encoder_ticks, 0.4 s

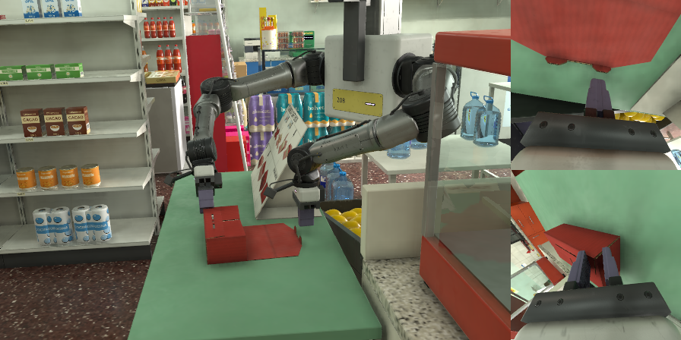R joints 81 24 -105 76 96 -27 77, 654 -29 929, 34 59 -73, -36 -63 -68, 23. L joints 86 38 -113 108 78 -67 43, 468 166 894, 0 0 -100, -50 -87 0, 0. Torso joints 376. Base. Camera 1293 1051 1412, -57 -76 -29, -79 61 -4
2965,2319,855,2909,3135,1739,2920,23,3024,2480,765,3277,2939,1284,2539,0,376,0,0,2048

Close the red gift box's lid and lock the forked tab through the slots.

2962,2312,847,2904,3129,1737,2929,21,2995,2459,762,3245,2923,1300,2538,1,376,0,0,2048
